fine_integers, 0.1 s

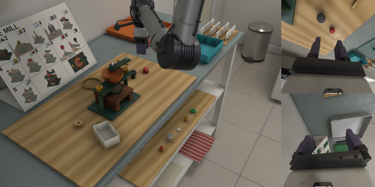R 583 -214 1225, 0 0 -100, 0 100 0, 94. L -35 -7 992, 0 0 -100, -93 -36 0, 43. Base. Camera 829 525 1526, -68 -42 -60, -53 85 0
58305,-21364,122544,0,-31412,6,9400,-3490,-658,99164,-25928,17689,17,4300,0,0,0

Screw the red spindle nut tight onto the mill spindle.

58326,-21352,122552,1,-31420,9,9400,-5514,-626,94664,-26530,16773,18,4300,13,-5,2
